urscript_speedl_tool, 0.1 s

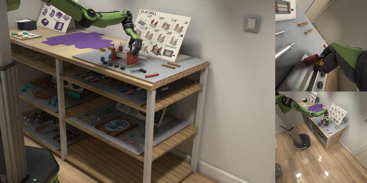R -9 560 1969, -20 95 -25, 78 0 -63, 17, tips 15 31 124, 21 63 125, 4 63 126, -12 60 122. Base. Camera 652, 1 38 92, 100 -3 0

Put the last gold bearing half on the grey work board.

speedl(in_tool([-0.045, 0.000, -0.131, -0.06, -0.12, -0.08]), a=5)
rq_move(249)
set_thumb([0.000, 0.000, 0.000])
set_index([0.000, 0.000, 0.000])
set_middle([0.000, 0.000, 0.000])
set_ring([0.000, 0.000, 0.000])
set_base([0.000, 0.000, 0.00])
